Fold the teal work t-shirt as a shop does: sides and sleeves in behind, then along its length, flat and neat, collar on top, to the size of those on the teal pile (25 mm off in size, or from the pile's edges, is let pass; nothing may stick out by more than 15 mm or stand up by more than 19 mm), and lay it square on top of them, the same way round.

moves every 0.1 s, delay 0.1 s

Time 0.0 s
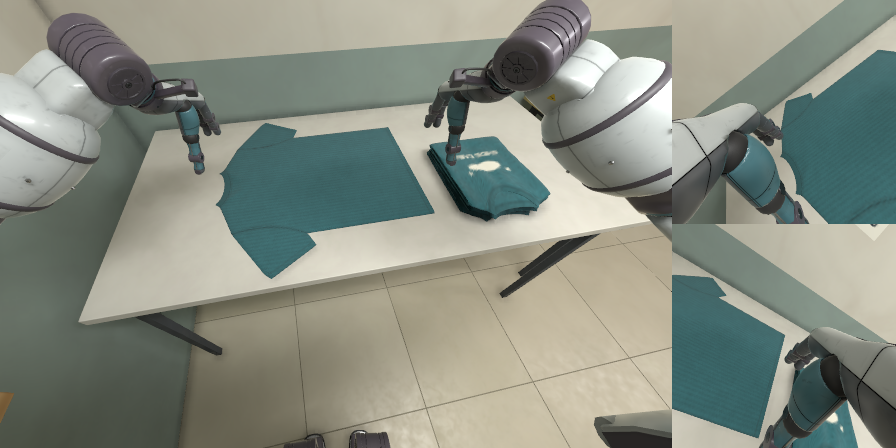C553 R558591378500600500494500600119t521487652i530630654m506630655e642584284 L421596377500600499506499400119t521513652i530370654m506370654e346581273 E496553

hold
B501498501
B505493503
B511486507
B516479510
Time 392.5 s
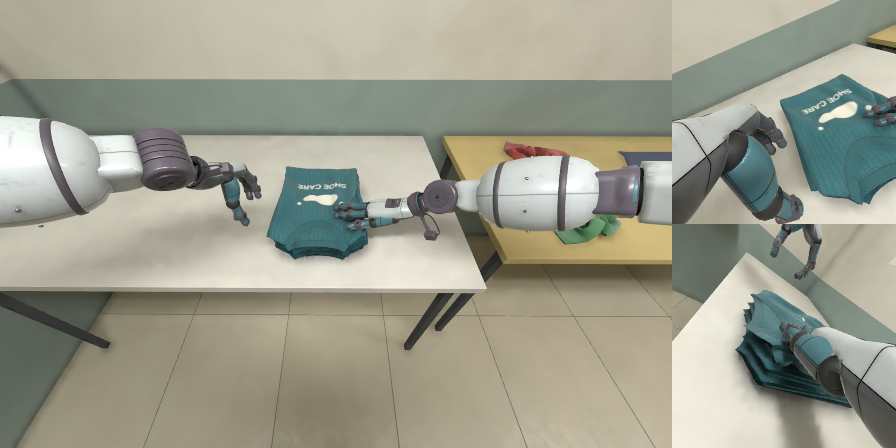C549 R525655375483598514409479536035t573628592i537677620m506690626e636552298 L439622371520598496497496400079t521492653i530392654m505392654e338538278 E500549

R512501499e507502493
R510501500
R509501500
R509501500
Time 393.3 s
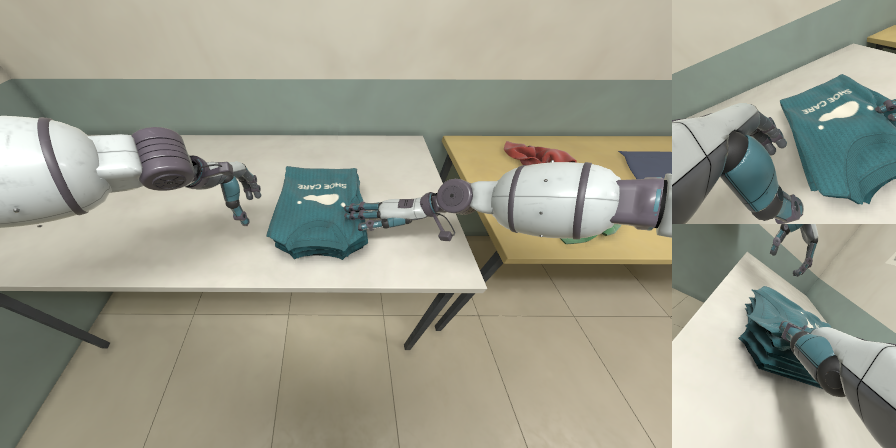C549 R533655375483598514409479536035t573628592i537677620m506690626e641555292 L439622371520598496497496400079t521492653i530392654m505392654e338538278 E500549

R508500500
R507500500
R507500500
R507499500
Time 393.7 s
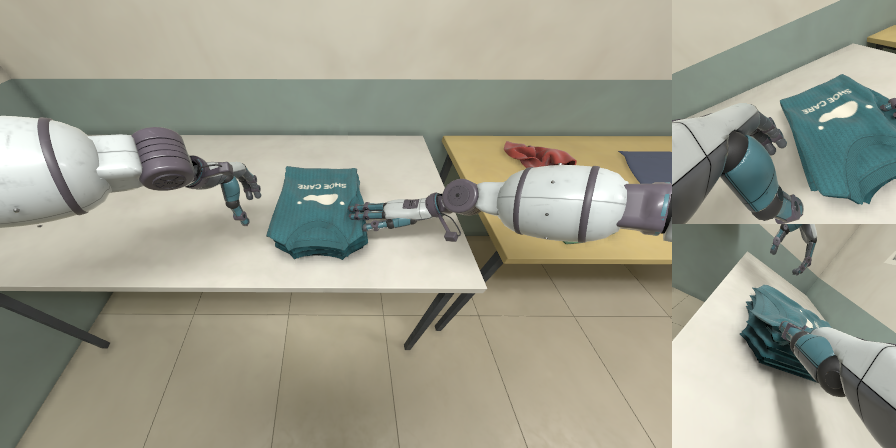C549 R537655375483598514409479536035t573628592i537677620m506690626e642556289 L439622371520598496497496400079t521492653i530392654m505392654e338538278 E500549

R507499499499500500500
R506498499
R505498500499501501500
hold
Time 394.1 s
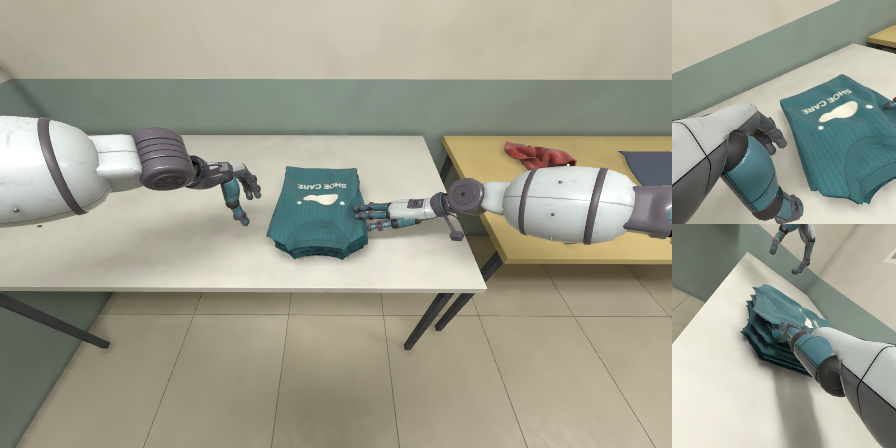C549 R539655374483598513409479536035t573628592i537677620m506690626e644556287 L439622370520598496497496400079t521492653i530392654m505392654e338538278 E500549

R501500500500500500500
hold
hold
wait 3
R502500500
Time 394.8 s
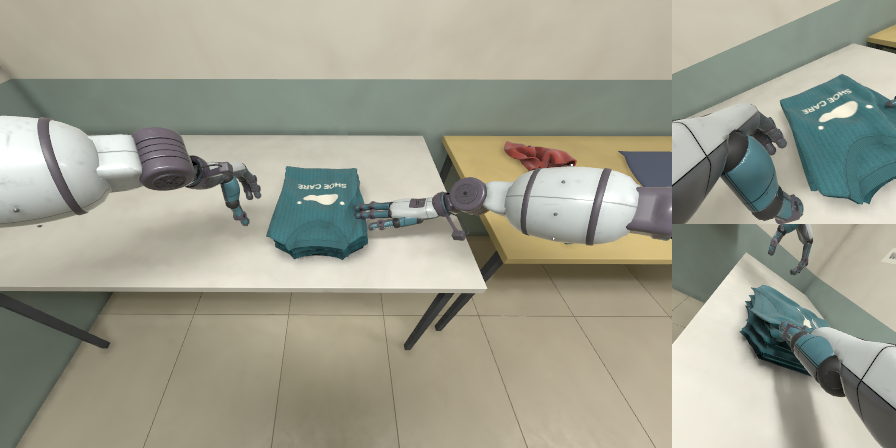C549 R540654374483598513409479537035t573628592i537677620m506690626e644556287 L439622371520598496497496400079t521492653i530392654m505392654e338538278 E500549

R504500500
R505499500
R506498500e502495498
R508495499499500501500e503496496
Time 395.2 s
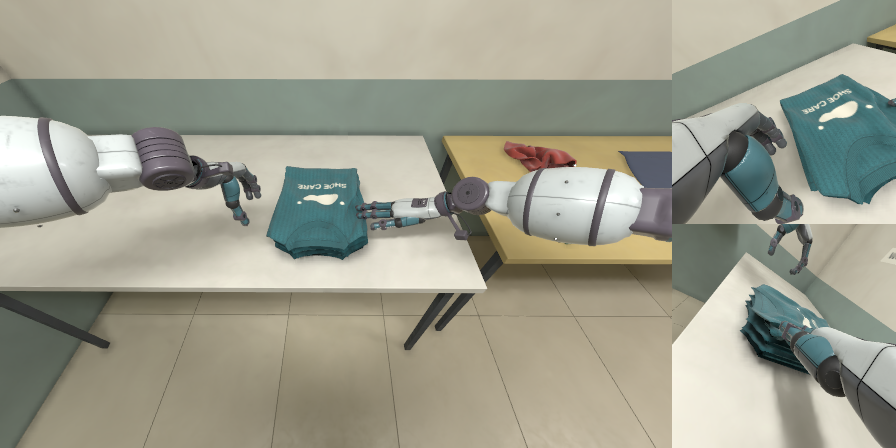C549 R542654374482598513409479537035t573628592i537677620m506690626e645556286 L439622371520598496497496400079t521492653i530392654m505392654e338538278 E500549

R509494499e505500493
R510495499498501502500
R510497498497501503500
R512498499498501503500
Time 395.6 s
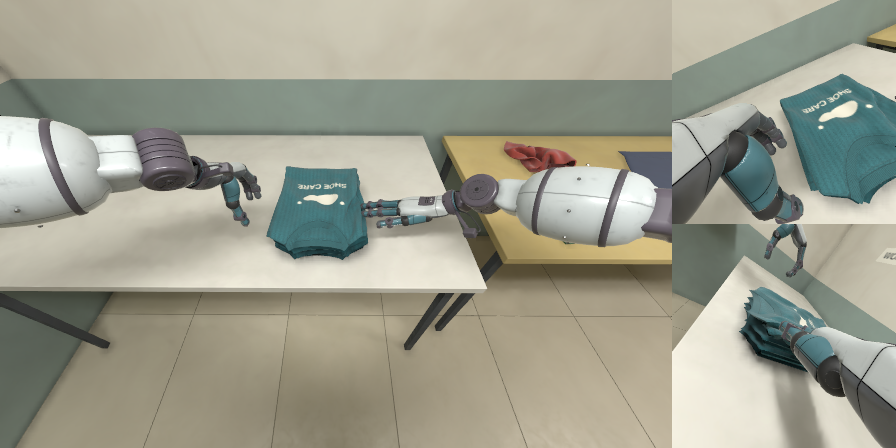C549 R546652374480597510410477538035t573628592i537677620m506690626e647557282 L439622371520598496497496400079t521492653i530392654m505392654e338538278 E500549

R512502498498501502500
R513503499498500502500
R513503499499500502500
R512504499499501502500
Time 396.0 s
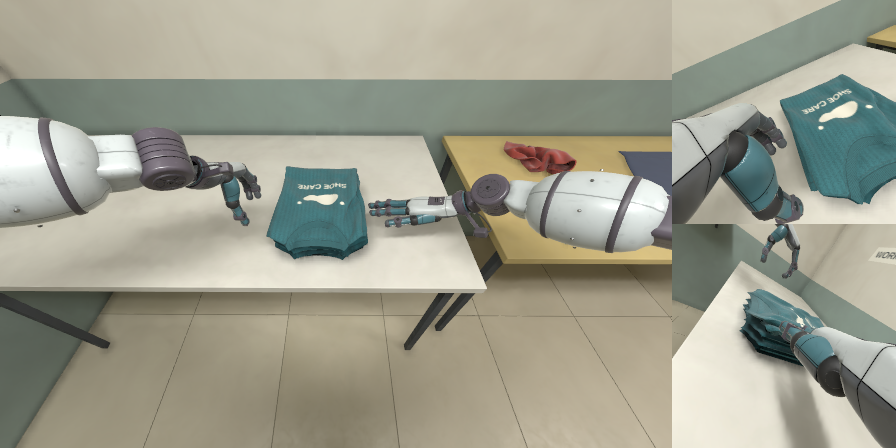C549 R552653373477597508411475539035t573628592i537677620m506690626e649560278 L439622371520598496497496400079t521492653i530392654m505392654e338538278 E500549

R510503499499501502500
R506502500
hold
R500501500
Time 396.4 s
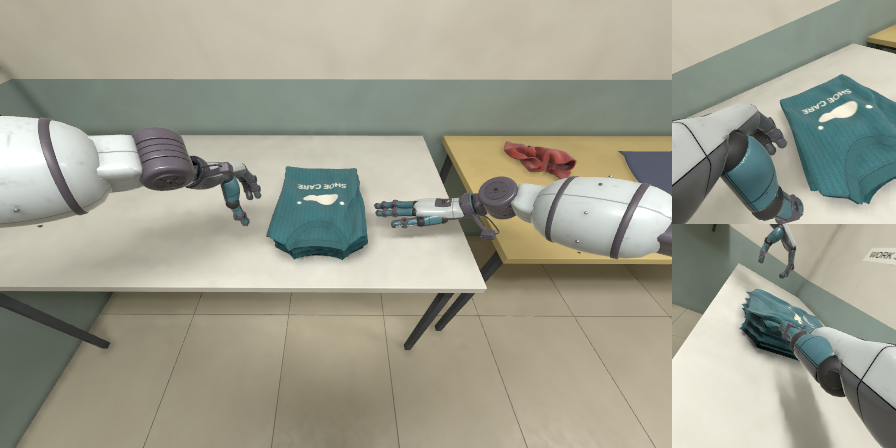C549 R554653373475596508412474540035t573628592i537677620m506690626e650562276 L439622371520598496497496400079t521492653i530392654m505392654e338538278 E500549

hold
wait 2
Lt506498501i500496500m501499500
Lt539477499i501481497m500486501
Lt565446484i503458486m500465500
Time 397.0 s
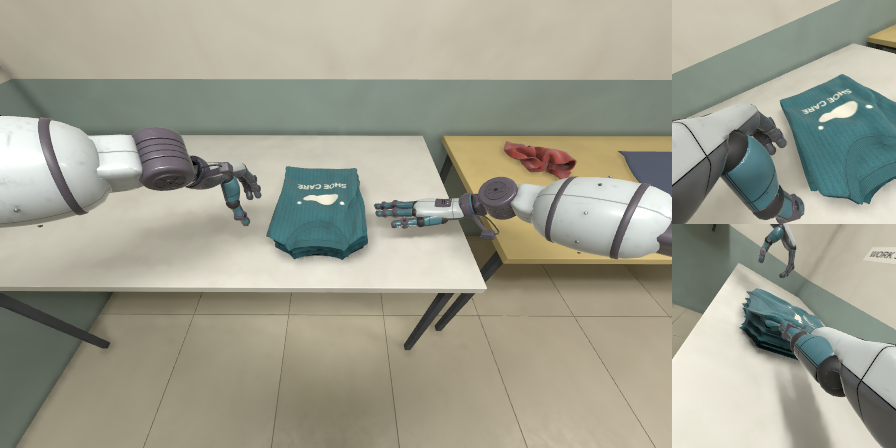C549 R554654373475596508412474540035t573628592i537677620m506690626e650562276 L439622371520598496497496400080t533487654i531385654m506388655e338538278 E500549

Lt562419461i506447474m500441487
Lt522410445i505460477m501442477
Lt488431454i503479485m501458474
Lt478463476i502487488
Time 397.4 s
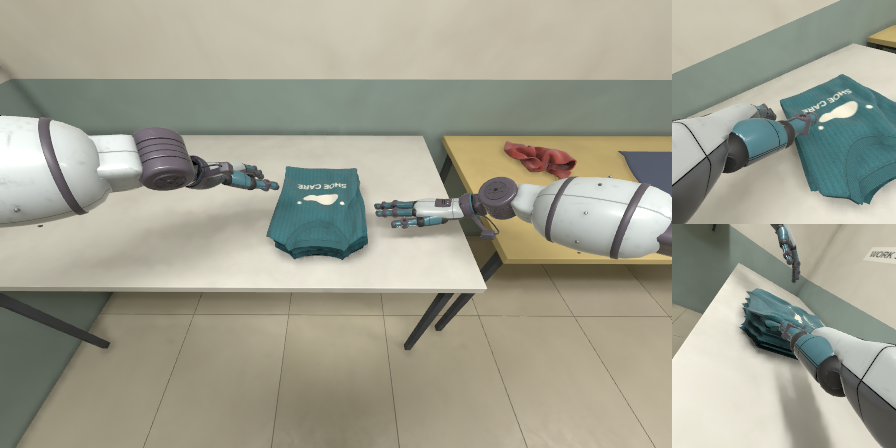C549 R554654373475597508412474540035t573628592i537677620m506690626e650562276 L439622371520598496497496400041t590387600i536331628m506319635e338538278 E500549

Lt483486492m500491491
Lt491495498
R500503502 L499501500t497498499i500498498
R499508506 L498501499501501500500t499499499
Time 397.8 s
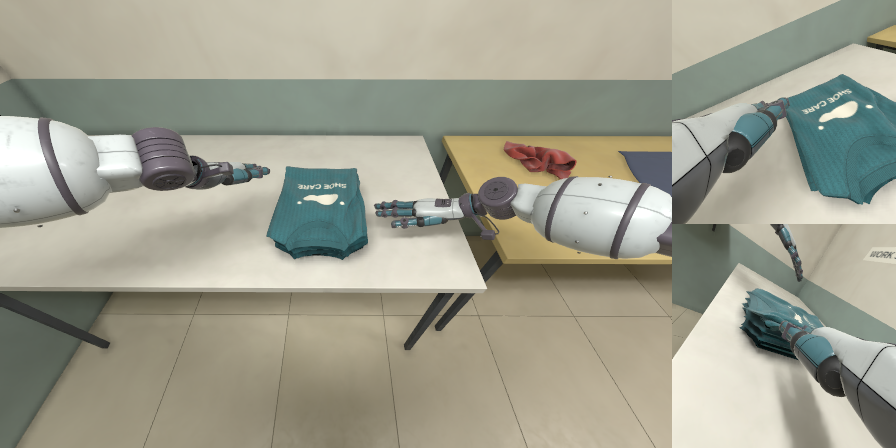C549 R554654373475597508412474540035t573628592i537677620m506690626e650562277 L439622371520598496497496400035t573372592i537323620m506311626e338538278 E500549

R498512508500500501500 L496502498501502501500
R497512509e493508508 L495503498501503501500
R497511508e493506508 L495503498501504501500t499500500
R496509507501500500500e494506507 L494503498502503502500
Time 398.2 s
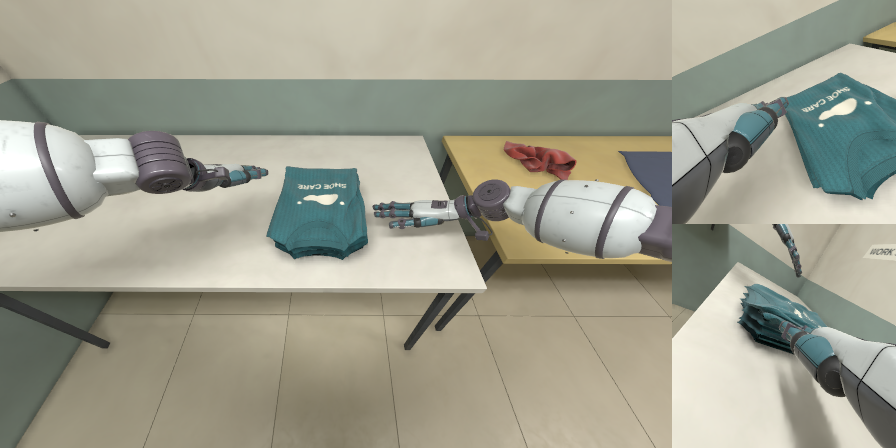C549 R553659377474596507412473540035t573628592i537677620m506690626e647566280 L437623370519598497493498400035t573372592i537323620m506311626e337539276 E500549

R496508505 L493503498502503502500
R496506504 L493503497502504501500
R495503504 L493503498502505501500
R493503503 L492505497501505502500
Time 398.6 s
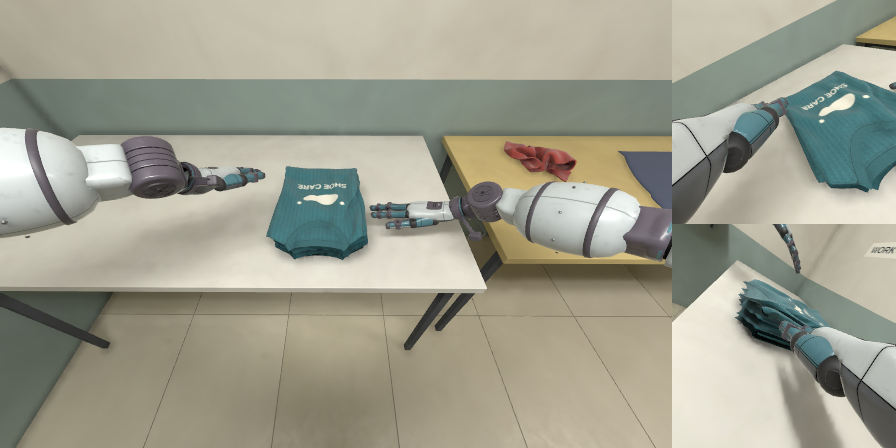C549 R551662379474596508412473540035t573628592i537677620m506690626e645568282 L434624369516599499487501401035t572372592i537323620m506311626e335539273 E500549

R492502502 L492505497502504502500
R492501501 L492505497502504502500
R492500500 L492505497502505502500
R492499500 L491504498502506502500
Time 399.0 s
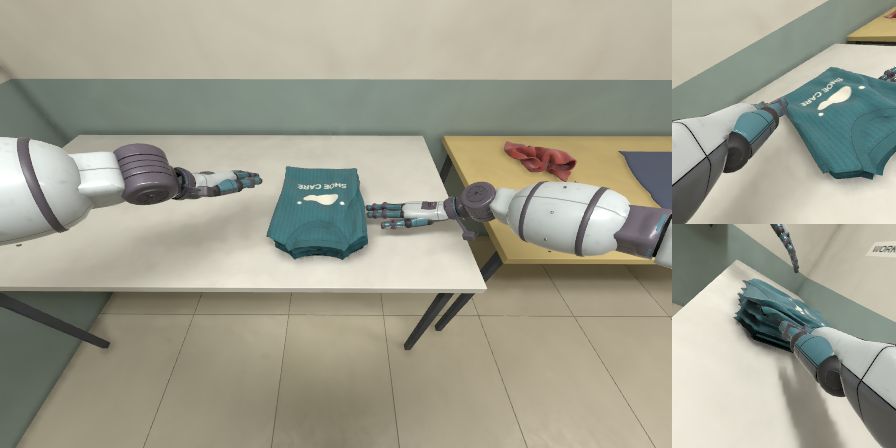C549 R548662380474596508412473540035t573628592i537677620m506690626e644568284 L430627368513599501480503402035t572372592i537323620m506311626e334540269 E500549

R492498500500500501500 L491505497502506502500
R492498500 L491505497502506501500
R492499500 L491506497502506501500e496499491
R491499501 L491506498503506502500e497498493
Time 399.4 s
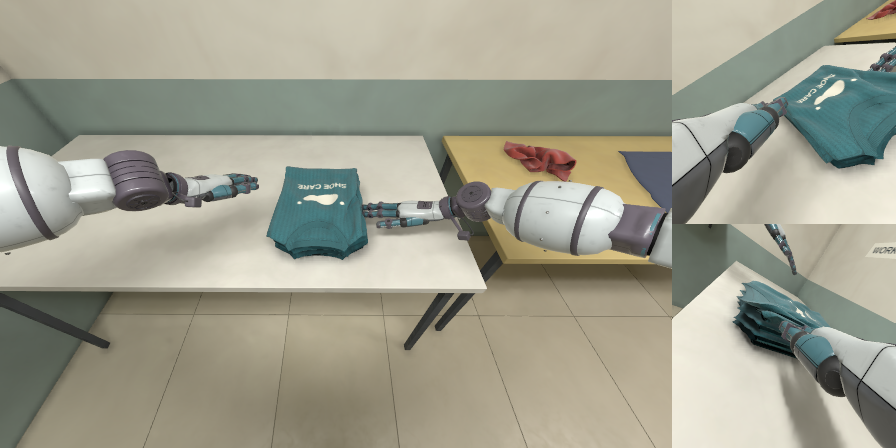C549 R544662380473596508413472540035t573628592i537677620m506690626e643569285 L426629367511599503470506405035t572372592i537323620m506311626e332541266 E500549

R491499501m500500499e496495507 L491507498503506502500
R491499500e496495507 L491508497502506502500
R492498500 L491506498502506501500
R494501499 L492507498502506501500
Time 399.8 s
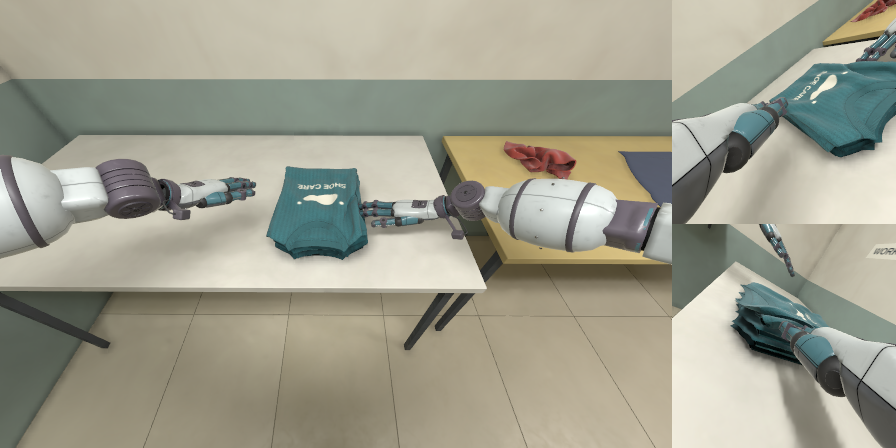C549 R541661380473596508413472540035t573628592i537677620m506689625e641567287 L422632366509599506461509408035t572372592i537323620m506311626e331541263 E500549

L492507498502506501500
R501499500m500500501 L492507498502506501500
R506499499 L493507498502506501500
R511500498 L494508498502507501500
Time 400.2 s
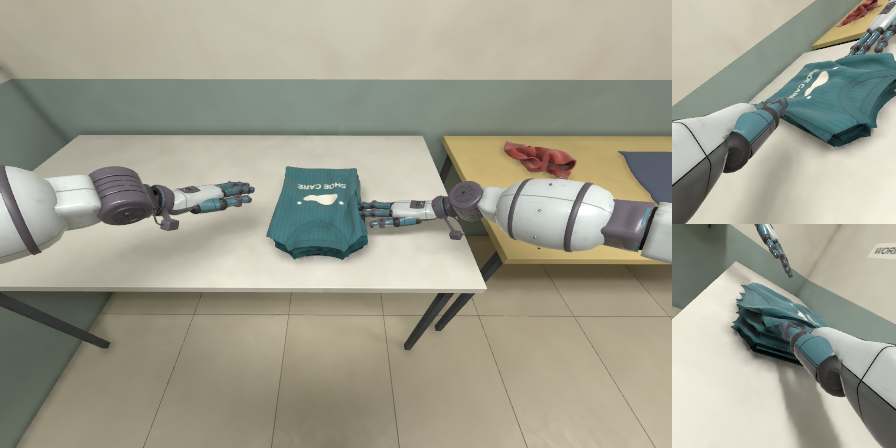C549 R541661380473596508413472540036t573628592i537677620m506690626e642567287 L419635365508599509453511413035t572372592i537323620m506311626e330541260 E500549

R515501497 L494508498502507501500
R517501496 L495507499502507500500
R514501494 L496508499501507500500e499503498
R510500494 L496508499501506500500e500505499
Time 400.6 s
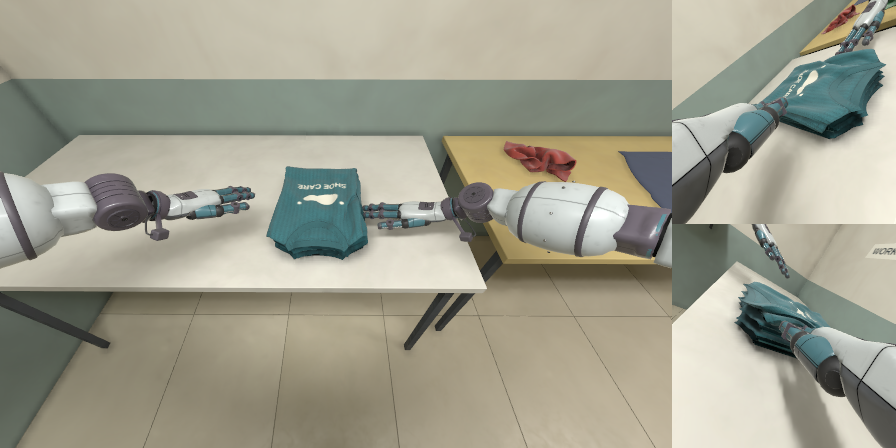C549 R547661378473596508413472540035t573628592i537677620m506690626e645568283 L417638365508599511443513419035t572372592i537323620m506311626e329542259 E500549

R506501490 L496508499501506500500e500505499
R503500484500499500500 L497508500501507500500e501503502
R502502478 L497509500501507499500e501505502
R501501477500499500500 L498508500501506499500e501505502
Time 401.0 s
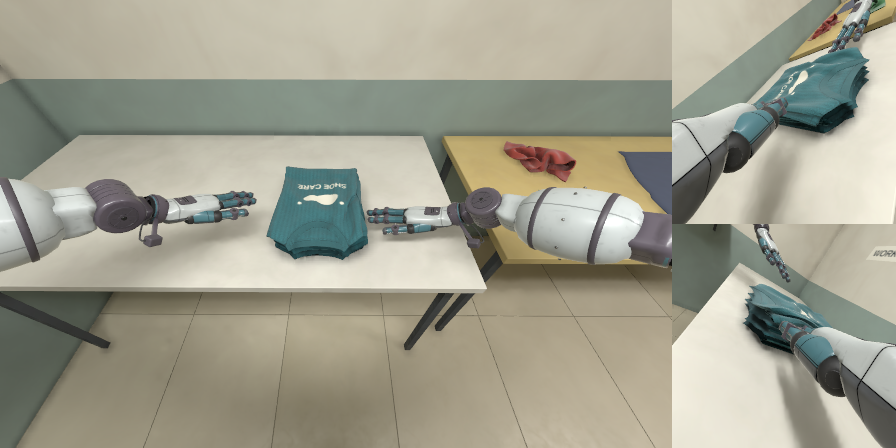C549 R549662371473596508412472539035t573628592i537677620m506690626e648567278 L415642364509599511435515425035t572372592i537323620m506311626e329544259 E500549

R500500480 L497508500501506499500e501504502
R499501485 L498509500501506499500
R496500491 L498509501501506499500
R493500495499499500500 L498509502501506500500
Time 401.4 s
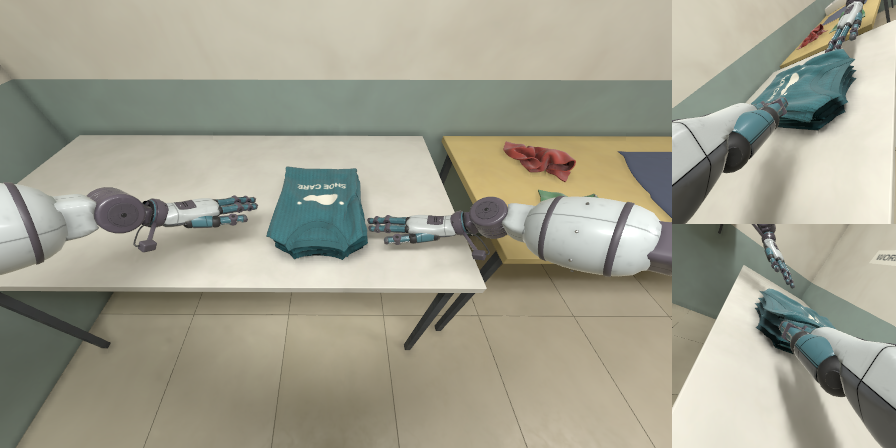C549 R548662364473596508412472539035t573628592i537677620m506690626e650566275 L414646365512599512429517432035t572372592i537323620m506311626e330546260 E500549

R491499498 L498509501501506499500
R490500499 L498508501501506499500
R490499500 L498508500501506499500
R489498500e496495508 L498508501501506499500
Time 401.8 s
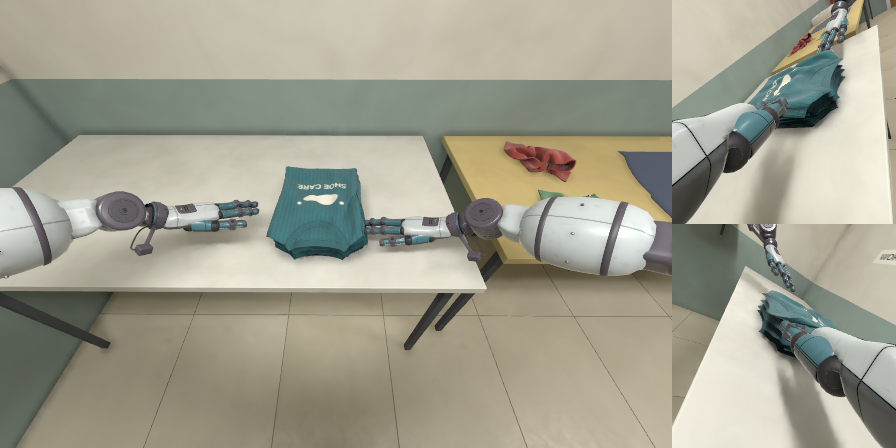C549 R545662364473596508412472538035t573628592i537677620m506690626e649566276 L414650365514598513423519439035t572372592i537323620m506311626e330549260 E500549

R489499500m500500499 L498509501500506499500
R490499501 L498508502500505498500
R493500500 L499508502500505498500
R496499500 L498507501501505499500
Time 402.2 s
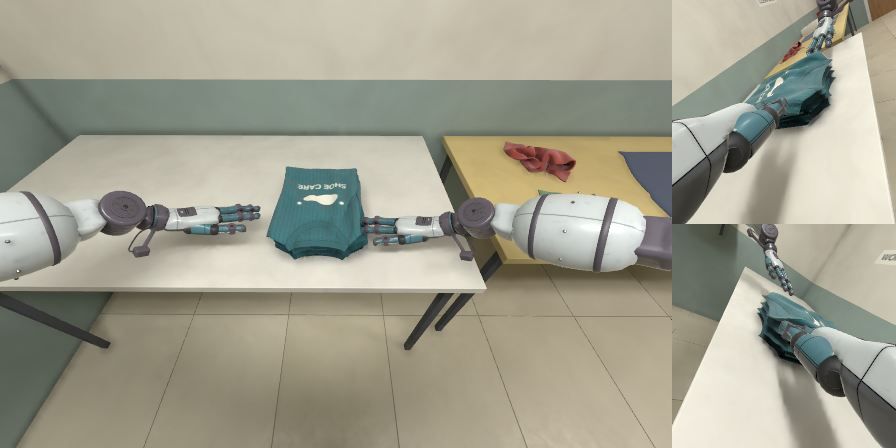C549 R540661364473596507412472538035t573628592i537677620m506689625e648564279 L413653366517598512418521446035t572372592i537323620m506311626e331554262 E500549

R498500500 L499507501501505499500
R500500500m500500501 L499508501500505498500
R503500500 L499508502500505498500
R507500500 L499507503500504498500
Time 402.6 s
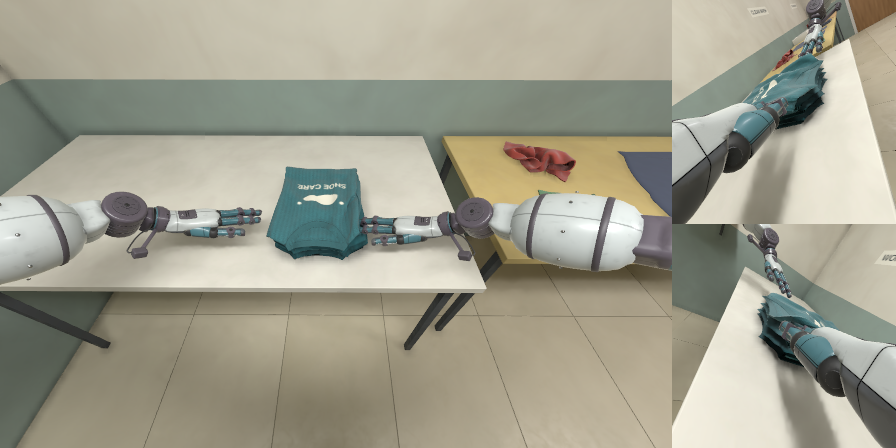C549 R540661364473596508412472538036t573628592i537677620m506690626e648565279 L413657366520597511415523453035t572372592i537323620m506311626e332558263 E500549

R510500500 L500506502500504499500
R513500500 L499506501500504499500
R514500499 L499506502500503498500
R513501499 L499507502499503498500e503503507
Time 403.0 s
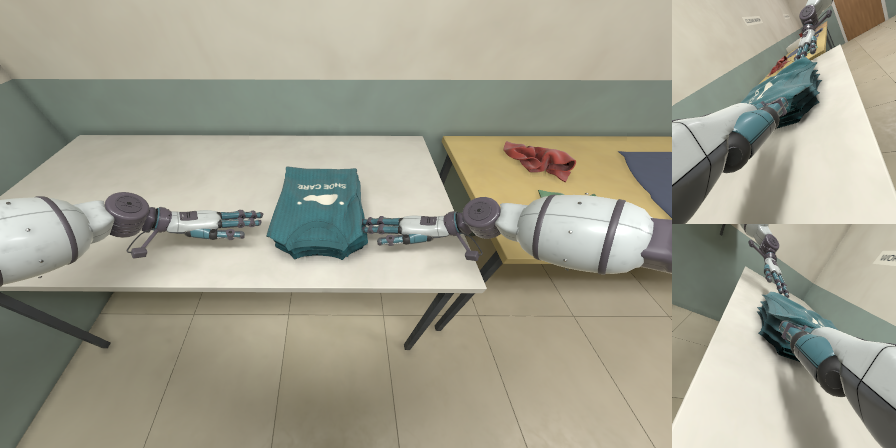C549 R546661364473596508412472538035t573628592i537677620m506690626e650565276 L412659367523597510413525458035t572372592i537323620m506311626e333561265 E500549

R512500500 L500506502500503499500
R512499501 L500505502500503499500
R512497501e504495495 L499504501499503499500
R511497499 L499504501500503499500
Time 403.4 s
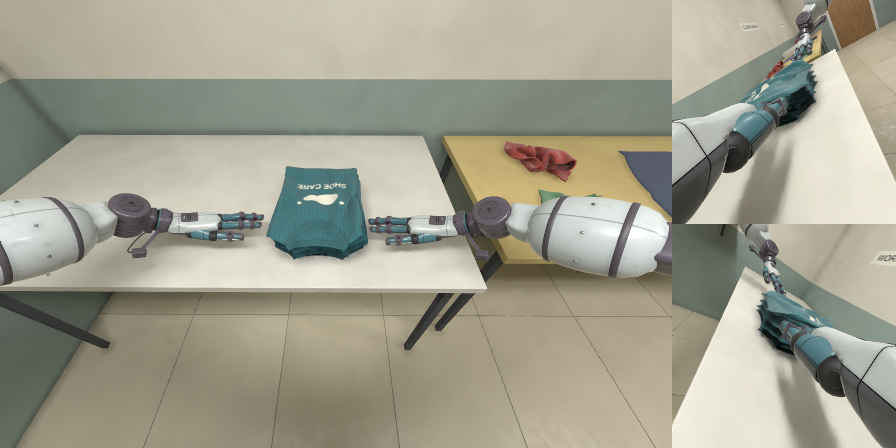C549 R551661363473596508412472538035t573628592i537677620m506690626e651565273 L412661368526596508412527462035t572372592i537323620m506311626e334562267 E500549

R510494500 L500504501500502499500
R510493500 L500504501500502500500
R508494500 L500503502500502500500
hold
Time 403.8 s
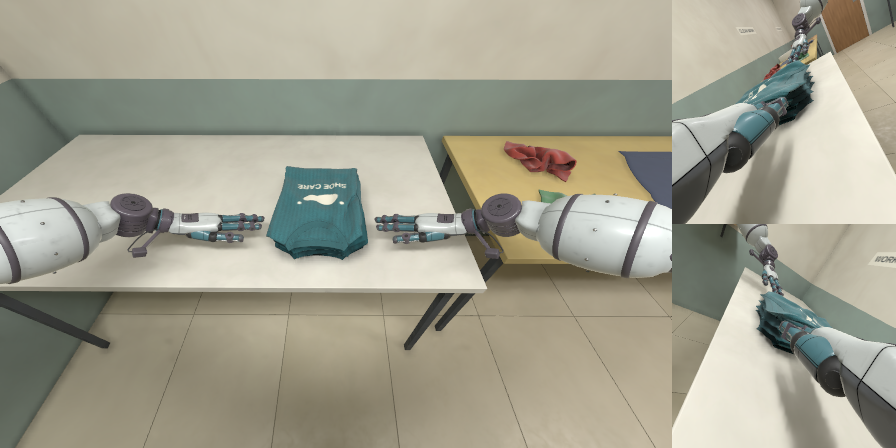C549 R555658363473596508412472538035t573628592i537677620m506690626e653563270 L412663368527596507411528465035t572372592i537323620m506311626e335564269 E500549

L500500500
R500500500
hold
L501501499
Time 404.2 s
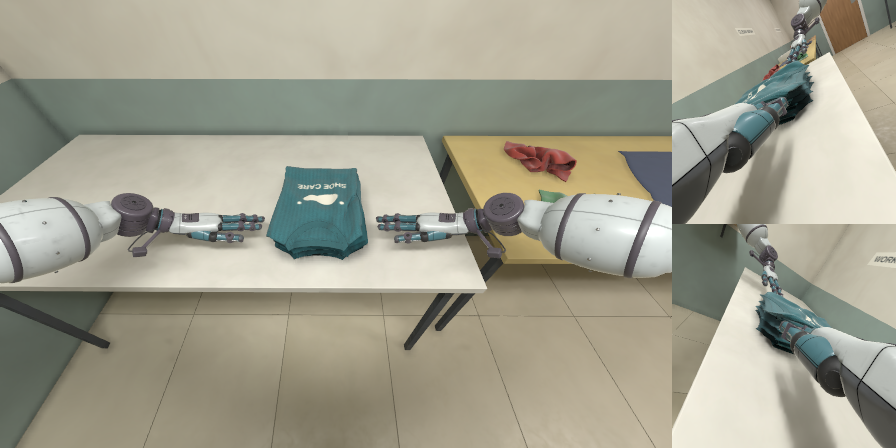C549 R555658363473596508412472538035t573628592i537677620m506690626e653563270 L412663368527596507410528465035t572372592i537323620m506311626e335564269 E500549

L503503497
L505504496
L506504496
L507503497
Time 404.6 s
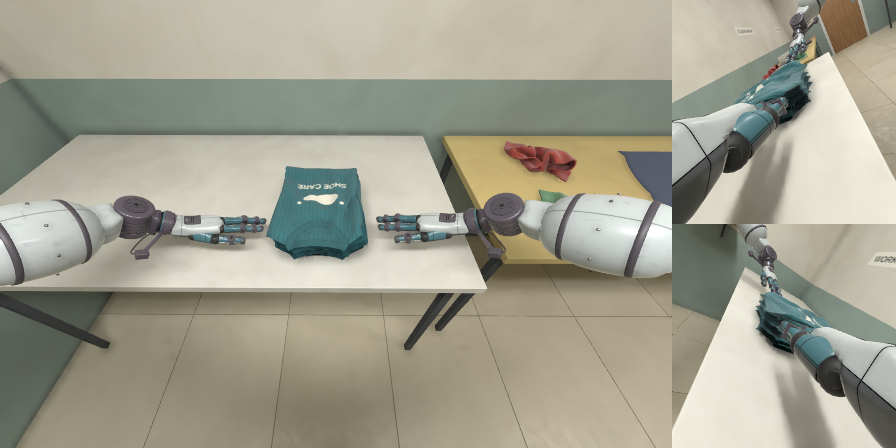C549 R555658363473596507412472538035t573628592i537677620m506690626e653563270 L414664367527596507411527465035t572372592i537323620m506311626e335564268 E500549

L507502498
L507500498
L507499499
L508498499
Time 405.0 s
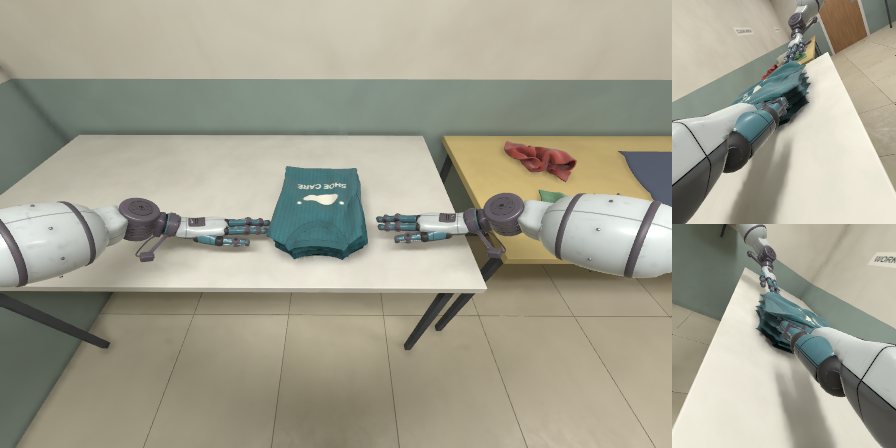C549 R555658363473596507412472538035t573628592i537677620m506690626e653563270 L417664366527596507410527465035t572372592i537323620m506311626e336564269 E500549

L508497499
L507497500
L507496501
L508497500
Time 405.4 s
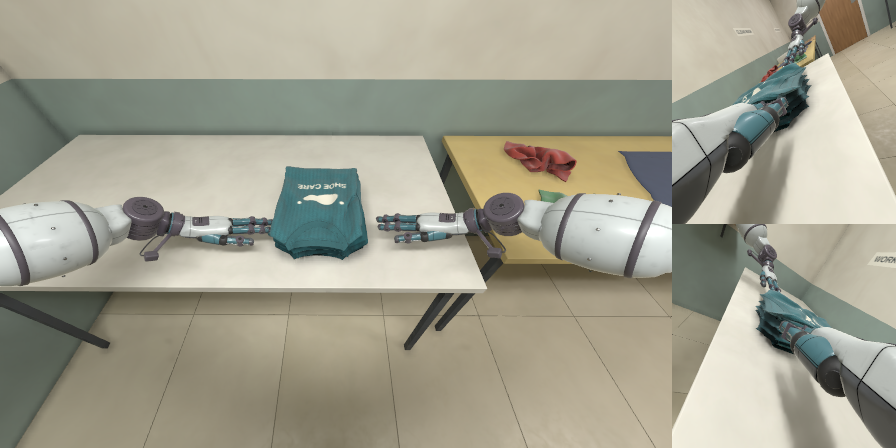C549 R555658363473596508412472538035t573628592i537677620m506690626e653563270 L421663366527596507411527465035t572372592i537322620m506310626e336564269 E500549

L508497500
L508498500
L507498500e502497505
L507499499
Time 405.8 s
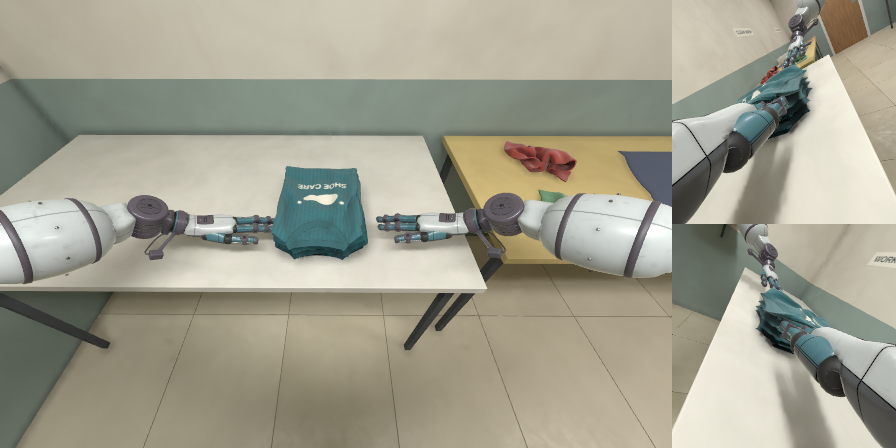C549 R555658363473596507412472538035t573628592i537677620m506690626e653563270 L424662366527596507411527465035t572372592i537322620m506310626e336563271 E500549

L506499500
L506500500
L506499500
L504500500
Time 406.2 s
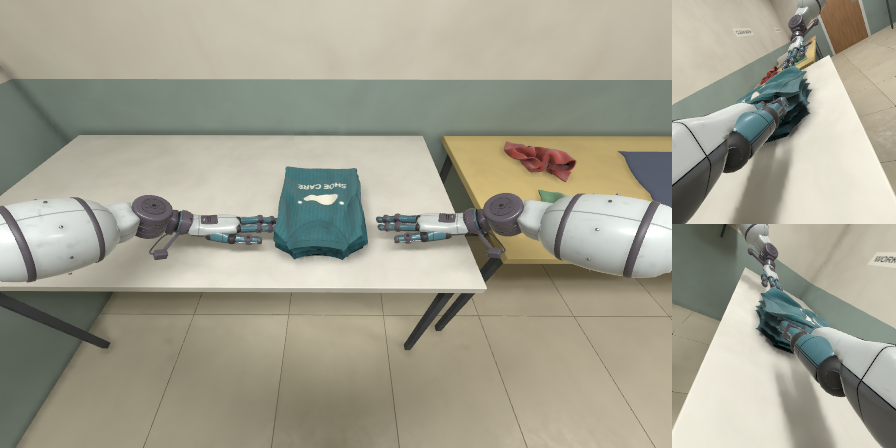C549 R555658363473596507412472538035t573628592i537677620m506690626e653563270 L427662366527596507411528465035t572372592i537322620m506310626e337563272 E500549

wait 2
L500500500
hold
L498500500
L493500500i501501500
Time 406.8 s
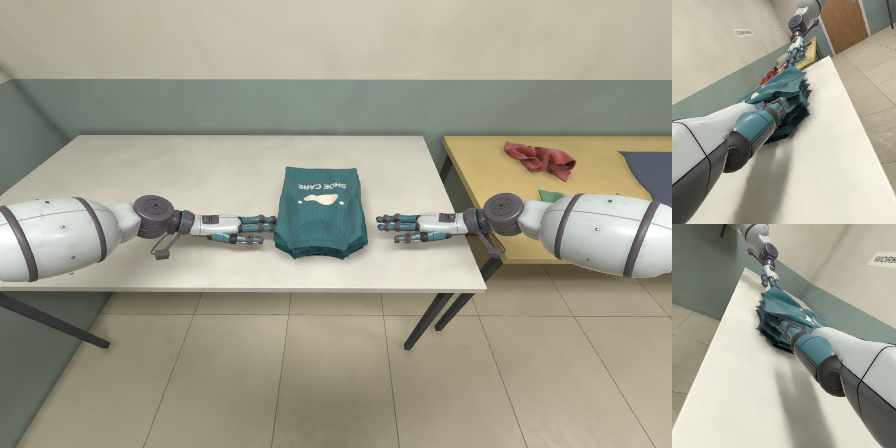C549 R555658363473596508412472538035t573628592i537677620m506690626e653563270 L427662366527596507411528465035t572372592i537322620m506310626e337564272 E500549

L489500500i501500500
L486501500
L484501500
L484500500
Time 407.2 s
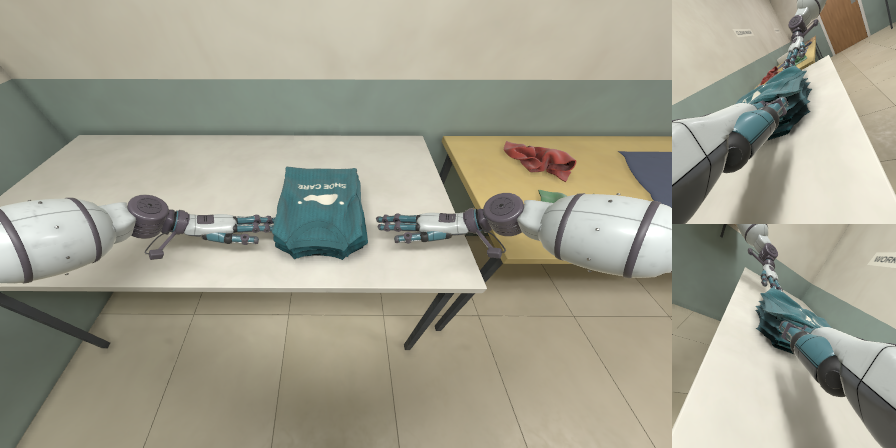C549 R555658363473596508412472538035t573628592i537677620m506690626e653563270 L422662366527596507410528465035t572372592i538322619m506310626e336564269 E500549

L484498503e498496498
L485496505
L487494507
L489495507
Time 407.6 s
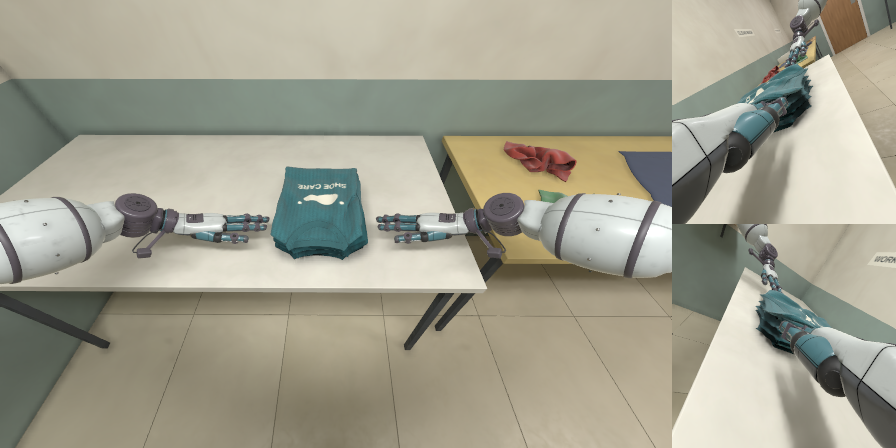C549 R555658363473596507412472538035t573628592i537677620m506690626e653563270 L415660367527596507411528465035t572372592i538322619m506310626e335562268 E500549

L493496505
hold
hold
hold
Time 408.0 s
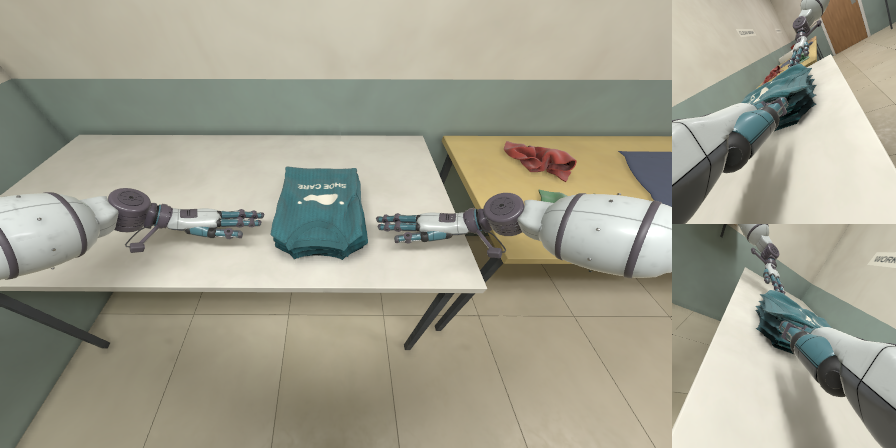C549 R555658363473596508412472538035t573628592i537677620m506690626e653563270 L413659369527596507411528465035t572372592i538322619m506310626e335562268 E500549

R499494500 L500494500
R498488500501501499500 L500487500500500501500
R496486500501501498500 L501484500
R495487499 L503486499500500501500
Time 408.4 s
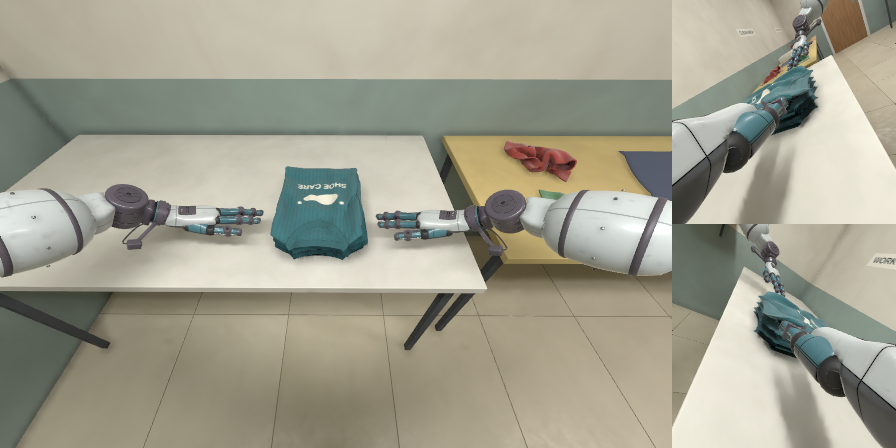C549 R554654363475596509412473539035t573628592i537677620m506690626e654560270 L413655369526596507410527465035t572372592i538322619m506310626e334560267 E500549

R494488500500500499500 L504488499501500502500
R494490500501500498500e499487505 L504488500
R493491500e498489506 L505490500500500501500
R491492501500500499500 L505492500500501502500
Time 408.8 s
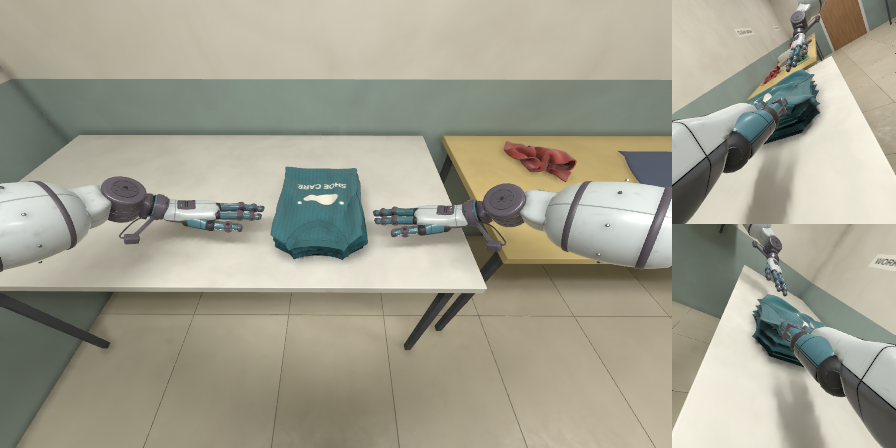C549 R552649364477597510411475538035t573628592i537677620m506690626e654556272 L415650369524597508410525465035t572372592i538322619m506310626e334558267 E500549

R489495500500500498500 L508495500501501502500
R487496501501500498500 L511496500
R483496501501500498500 L515497500500500502500e502495506
R481497501500500498500 L518497500500500502500e503493509
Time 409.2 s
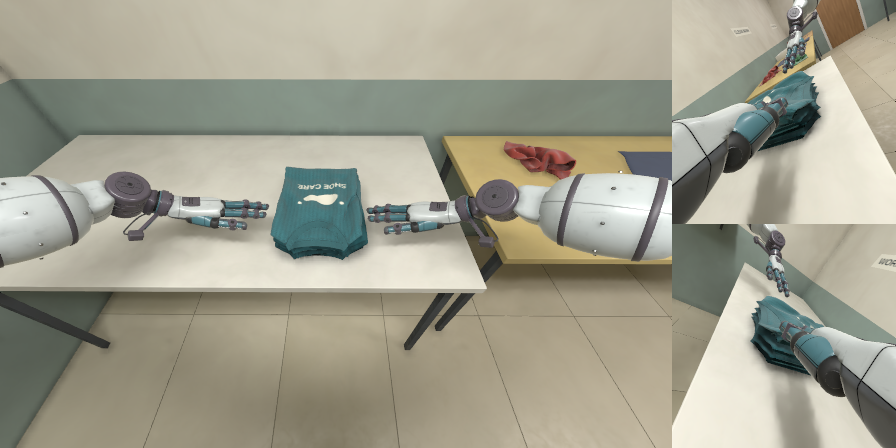C549 R546648364480597510411477538035t573628592i537677620m506689626e652553276 L419648369521597509409523466035t572372592i538322619m506310626e334556268 E500549

R480496502501499498500 L521496500501501502500
R480498501 L520498500
R483498500501500499500 L517498500501500501500
R486500500501500499500e492490513 L513500500501500501500
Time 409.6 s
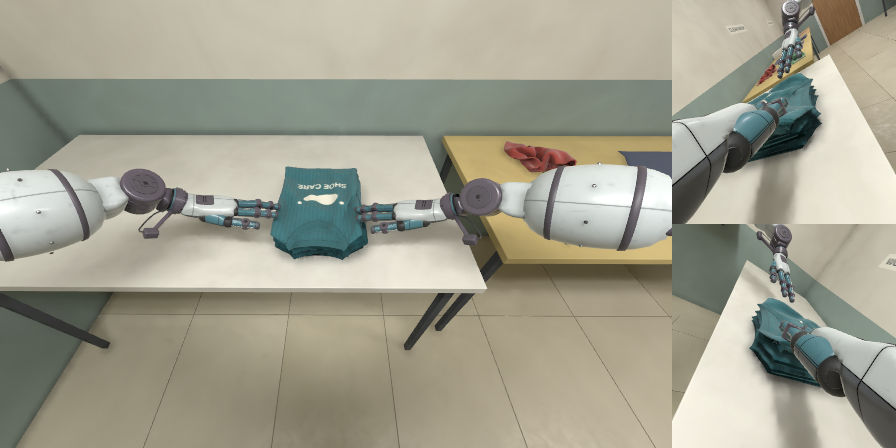C549 R538646364482598511410479538035t573628592i537677620m506689626e648550282 L427647368519598510408521467035t572372592i538322619m506310626e336554272 E500549

R489504501 L511504500502501500500
R491508501501499499500 L509508500
R494511501 L506511500501500500500
R497511500501500500500 L504511501
